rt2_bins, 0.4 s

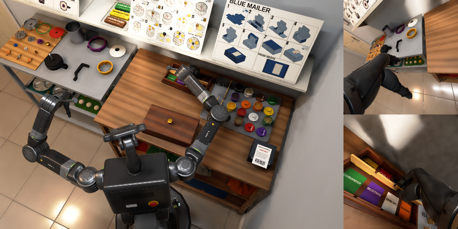R 706 -346 56, 3 -11 -99, 84 -53 9, 0, tips 16 38 124, 23 54 126, 5 54 125, -10 43 55, -22 42 51. L 479 328 228, 0 0 -100, -100 0 0, 96, tips 15 12 123, 21 -106 124, 4 -106 125, -13 -107 122, -28 -104 102. Base. Camera -338 -150 1471, 49 -3 -87, -11 -99 -3

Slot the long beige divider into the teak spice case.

0 129 128 122 131 131 129 255 127 128 128 129 128 128 128 128 128 128 128 128 128 128 128 128 128 128 128 128 128 0 128 128 128 128 128 128 128 128 128 128 128 128 128 128 128 128 128 128
